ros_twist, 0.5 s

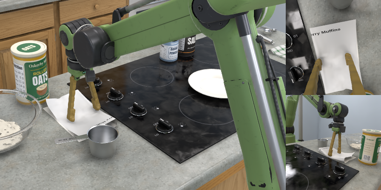R 790 -35 19, 0 -6 -100, 1 100 -6, 77. Camera -144 594 732, 63 -59 -50, -66 -75 5

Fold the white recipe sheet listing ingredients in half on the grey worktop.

twist: {linear: {x: 0.000, y: -0.006, z: -0.010}, angular: {x: 0.10, y: 0.00, z: 0.00}}
gripper: {position: 0.082}
